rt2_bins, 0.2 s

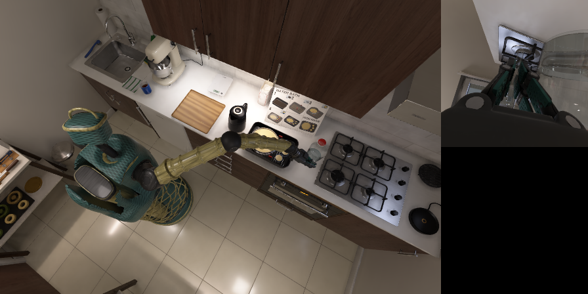R 758 -1019 139, 10 -86 -50, 99 12 -1, 9. Base. Camera 48 -779 1544, 31 24 -92, 55 -83 -3

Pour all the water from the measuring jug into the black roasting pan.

0 114 129 141 128 132 130 255 128 128 128
